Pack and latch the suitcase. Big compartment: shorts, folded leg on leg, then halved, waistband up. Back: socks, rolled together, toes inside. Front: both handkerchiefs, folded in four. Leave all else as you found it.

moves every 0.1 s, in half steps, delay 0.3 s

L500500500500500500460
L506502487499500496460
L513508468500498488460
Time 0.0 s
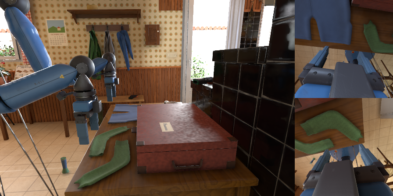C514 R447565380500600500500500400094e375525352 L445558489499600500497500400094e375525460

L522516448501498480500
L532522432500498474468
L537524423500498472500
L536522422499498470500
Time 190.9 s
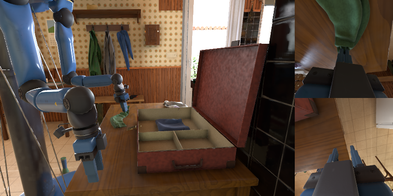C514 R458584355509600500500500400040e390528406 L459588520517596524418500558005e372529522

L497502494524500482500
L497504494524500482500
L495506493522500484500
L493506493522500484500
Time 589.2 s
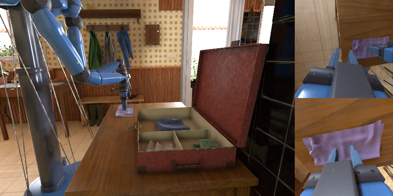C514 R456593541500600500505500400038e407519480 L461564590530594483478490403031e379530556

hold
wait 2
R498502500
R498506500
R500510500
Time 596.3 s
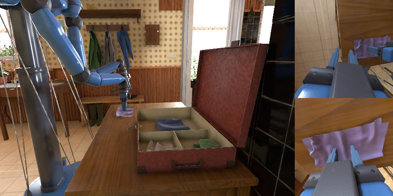C514 R456594539500600500504500400042e407520478 L461564590530594483478490403031e379530556

hold
hold
hold
hold
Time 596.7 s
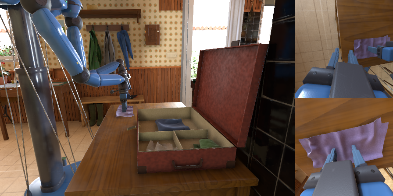C514 R456595538500600500504500400050e407520478 L461564590530594483478490403031e379530556

R500504500
R500508500
R500512500
R500514500
R498518498
hold
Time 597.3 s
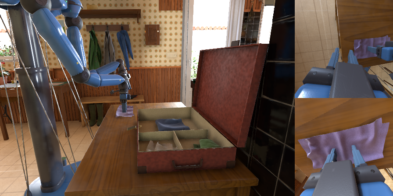C514 R456596539500600500505500400050e407520478 L461564590530594483478490403031e379530556

hold
hold
hold
R498516498
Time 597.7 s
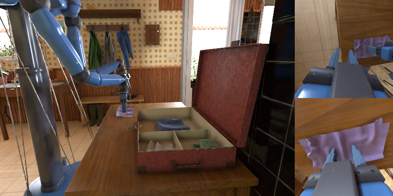C514 R456596539500600500504500400050e407520479 L460564590530594483478490403031e379530556

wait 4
R498518498500500500490
R498518498500500500490
R498516498500500500490
hold
R498518498498500502490
R498518498498500502490
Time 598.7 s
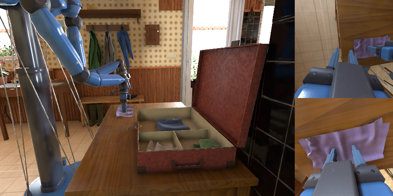C514 R456596539501600500505500400050e407520479 L460564590530594483478490403031e379530556

R497518496500500500490
R497516496500500500490
R497518496498500500490
R497518496498500500490
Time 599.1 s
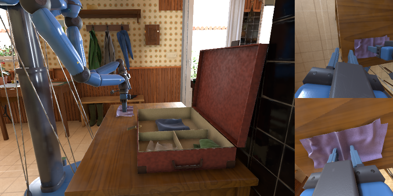C514 R456596539500600500505500400040e408520479 L460564590530594483478490403031e379530556

R497518494500500502490
R497518494500500502490
R497518494498500500492
R497518494498500500493
